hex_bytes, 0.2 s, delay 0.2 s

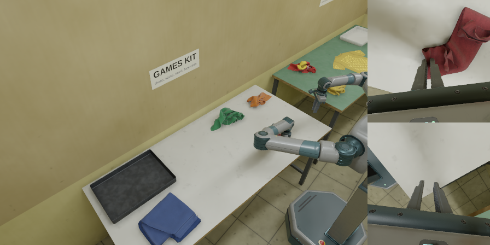R 934 1474 1594, -1 100 0, 4 0 100, 26. L 639 1607 1356, 2 100 6, 33 -6 94, 9. Base. Camera 1625, -4 70 72, 100 6 0

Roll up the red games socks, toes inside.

800800800800800800CC881E83A7547BF7BC7B2F09800800800
